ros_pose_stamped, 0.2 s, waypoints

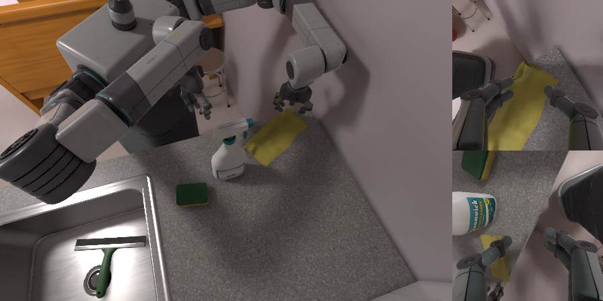R 380 -73 1041, 24 -9 -97, -91 32 -26, 51, tips 0 -34 145, 12 34 147, -12 33 147. L 626 114 986, 2 25 -97, 99 10 5, 48, tips 0 35 146, 12 -31 147, -12 -30 147. Camera 664 -423 1602, -23 41 -88, 88 47 -1
right_pose: {position: {x: 0.3800, y: -0.0734, z: 1.0411}, orientation: {x: -0.571, y: 0.810, z: -0.107, w: 0.074}}
right_gripper: {position: 0.0505}
right_thumb: {thumb_x: 0.0000, thumb_y: -0.0341, thumb_z: 0.1454}
right_index: {index_x: 0.0115, index_y: 0.0336, index_z: 0.1468}
right_middle: {middle_x: -0.0115, middle_y: 0.0334, middle_z: 0.1468}
left_pose: {position: {x: 0.6264, y: 0.1144, z: 0.9861}, orientation: {x: -0.662, y: -0.739, z: -0.099, w: 0.076}}
left_gripper: {position: 0.0481}
left_thumb: {thumb_x: 0.0000, thumb_y: 0.0347, thumb_z: 0.1459}
left_index: {index_x: 0.0115, index_y: -0.0305, index_z: 0.1469}
left_middle: {middle_x: -0.0115, middle_y: -0.0305, middle_z: 0.1469}

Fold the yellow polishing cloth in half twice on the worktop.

right_pose: {position: {x: 0.3801, y: -0.0736, z: 1.0410}, orientation: {x: -0.571, y: 0.810, z: -0.107, w: 0.074}}
right_thumb: {thumb_x: 0.0000, thumb_y: -0.0344, thumb_z: 0.1454}
right_index: {index_x: 0.0115, index_y: 0.0337, index_z: 0.1468}
right_middle: {middle_x: -0.0115, middle_y: 0.0335, middle_z: 0.1468}
left_pose: {position: {x: 0.6192, y: 0.1229, z: 0.9857}, orientation: {x: -0.720, y: -0.679, z: -0.112, w: 0.089}}
left_gripper: {position: 0.0468}
left_thumb: {thumb_x: 0.0000, thumb_y: 0.0327, thumb_z: 0.1459}
left_index: {index_x: 0.0115, index_y: -0.0303, index_z: 0.1470}
left_middle: {middle_x: -0.0115, middle_y: -0.0303, middle_z: 0.1470}
